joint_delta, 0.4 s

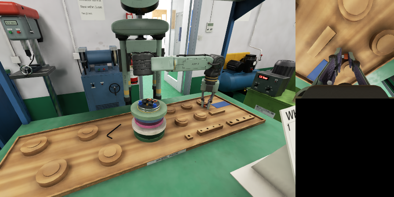R joints 6 105 -87 110 105 -88 132, 523 354 29, 0 0 -100, -47 -89 0, 18. Torso joints 618. Base. Camera 1175 -23 418, -89 6 -45, 7 100 -1

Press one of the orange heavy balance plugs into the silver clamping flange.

R504499501499500499495490 B500500500
